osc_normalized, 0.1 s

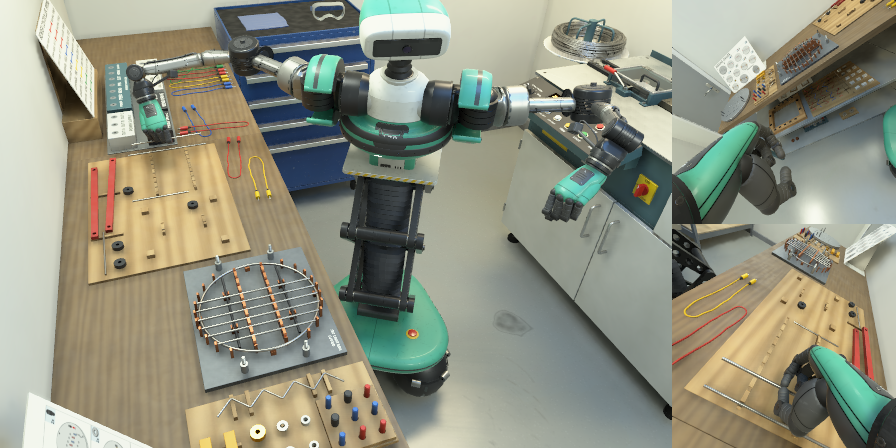R 70 -700 73, -26 8 -96, 84 52 -18, 0, tips 18 38 106, 19 53 108, 7 43 65, -10 41 58, -21 40 53. L 370 420 195, 1 0 -100, -68 73 -1, 5, tips 18 -32 106, 18 -61 108, 6 -44 74, -10 -41 66, -22 -39 59. Base. Camera 1446 130 965, -76 -16 -63, -22 98 1

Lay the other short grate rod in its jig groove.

[0.107, 0.099, 0.023, 0.011, -0.015, 0.000, 1.00, 0.000, 0.000, 0.000, 0.000, 0.000, 0.000, 0.000, 0.000, 0.000, 0.000, 0.000, 0.000, 0.000, 0.000, 0.000, 0.000, 0.000, 0.000, 0.000, 0.000, 0.000, 0.88, 0.000, 0.000, 0.000, 0.000, 0.000, 0.000, 0.000, 0.000, 0.000, 0.000, 0.000, 0.000, 0.000, 0.000, 0.000, 0.000, 0.000, 0.000]
